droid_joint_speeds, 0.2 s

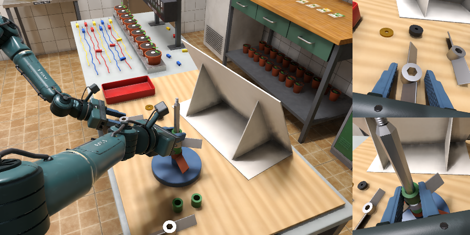R joints 90 -5 -123 74 15 -25 -80, 562 192 151, 59 63 -50, 73 -68 1, 26. L joints -23 72 -30 116 -36 -46 -70, 387 406 28, 85 18 -50, 20 -98 -1, 48. Torso joints 503. Camera 525 -356 656, 5 77 -63, 100 -6 0

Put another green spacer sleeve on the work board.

[0.04, 0.00, 0.00, 0.02, 0.03, 0.00, 0.00, 1.00, 0.00, 0.00, 0.00, 0.00, 0.00, 0.00, 0.00, 0.57, 0.000]
